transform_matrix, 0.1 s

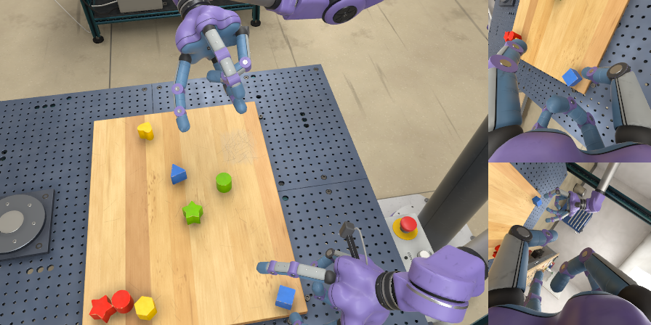R 728 -331 360, 22 89 -39, 33 31 89, 70, tips 0 -45 179, -26 0 113, 0 45 179, -109 0 179. L 810 -46 91, 34 -58 -74, -86 -51 0, 71, tips 0 45 179, 110 0 179, 0 -45 179, 26 0 114. Camera 1074 81 899, -39 -44 -81, -75 66 0
right matrix: -0.919 0.327 0.220 0.728 0.324 0.311 0.894 -0.331 0.224 0.892 -0.392 0.360; gripper: 0.070; thumb: 0.000 -0.045 0.179; index: -0.026 0.000 0.113; middle: 0.000 0.045 0.179; ring: -0.109 0.000 0.179
left matrix: 0.377 -0.862 0.340 0.810 -0.638 -0.507 -0.580 -0.046 0.672 0.002 -0.741 0.091; gripper: 0.071; thumb: 0.000 0.045 0.179; index: 0.110 0.000 0.179; middle: 0.000 -0.045 0.179; ring: 0.026 0.000 0.114

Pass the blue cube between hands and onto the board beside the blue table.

right matrix: -0.920 0.326 0.220 0.728 0.324 0.311 0.893 -0.331 0.223 0.893 -0.392 0.360; gripper: 0.069; index: -0.026 0.000 0.114
left matrix: 0.377 -0.862 0.339 0.811 -0.638 -0.507 -0.580 -0.050 0.672 0.002 -0.741 0.086; gripper: 0.070
